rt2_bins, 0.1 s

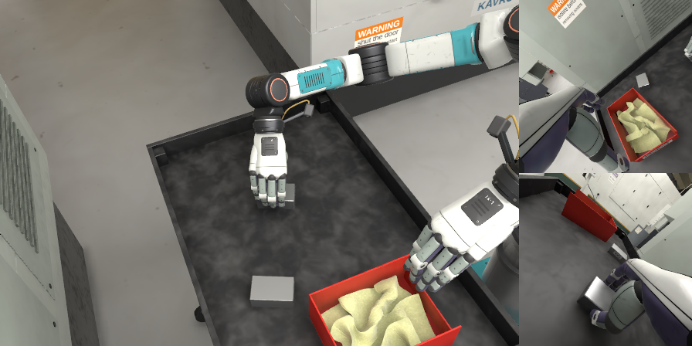R 624 -207 867, 5 12 -99, 39 91 13, 44, tips 17 18 122, 21 78 123, 4 77 123, -12 77 119, -28 73 107. L 512 164 1082, 0 0 -100, -100 0 0, 93, tips 15 10 122, 21 -103 119, 4 -105 123, -13 -106 119, -28 -102 98. Camera 853 438 1698, -19 -64 -74, -93 36 -8

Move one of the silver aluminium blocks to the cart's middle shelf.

0 126 127 137 128 128 128 174 127 128 128 128 128 128 128 128 128 128 128 128 128 128 128 128 128 128 128 128 128 0 128 128 128 128 128 128 128 128 128 128 128 128 128 128 128
